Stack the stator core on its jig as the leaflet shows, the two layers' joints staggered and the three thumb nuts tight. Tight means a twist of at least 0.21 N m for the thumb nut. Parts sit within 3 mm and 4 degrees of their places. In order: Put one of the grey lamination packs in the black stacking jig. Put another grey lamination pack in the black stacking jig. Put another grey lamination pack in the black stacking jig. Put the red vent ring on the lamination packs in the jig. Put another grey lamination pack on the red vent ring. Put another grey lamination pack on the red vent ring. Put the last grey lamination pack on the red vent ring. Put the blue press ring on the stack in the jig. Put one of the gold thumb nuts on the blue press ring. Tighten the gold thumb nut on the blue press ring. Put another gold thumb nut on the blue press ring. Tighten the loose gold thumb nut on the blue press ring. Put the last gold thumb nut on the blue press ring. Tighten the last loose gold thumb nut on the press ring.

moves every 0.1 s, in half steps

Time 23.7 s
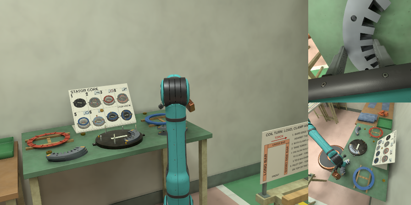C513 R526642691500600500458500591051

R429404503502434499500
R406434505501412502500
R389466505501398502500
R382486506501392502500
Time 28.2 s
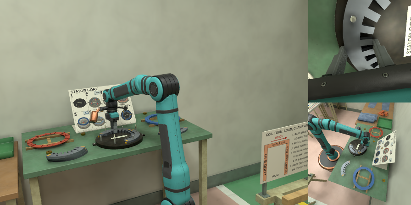C513 R431648698501600500540499408051

hold
hold
R499500498501500502518
hold
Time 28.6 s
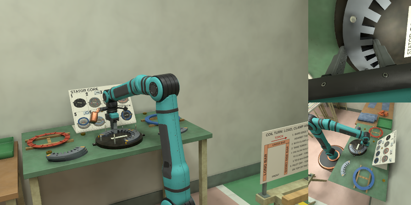C513 R431648698501600500540500408064

hold
hold
R502496499
R502486499
R501472497
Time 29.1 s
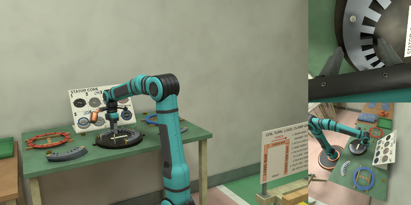C513 R431648698500600500540500408069

R501444497
R497420493
R484406470500498500500
R467412440
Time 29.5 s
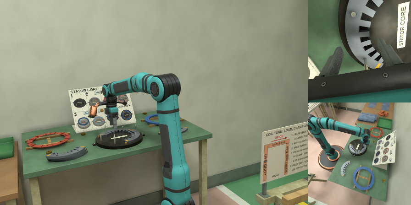C513 R430637697500600500540500408069

R446438407500496500500
R431466385500496500500
R422486371500494500500
R420494366498494501500
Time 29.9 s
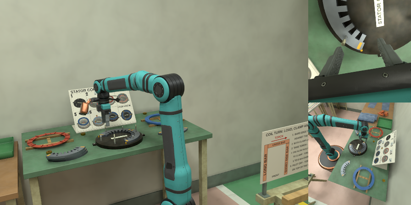C513 R420629680501600500542500409069

R419498364498494501500
R419500364499494503500
R419498364499494503500
R421500363499494503500
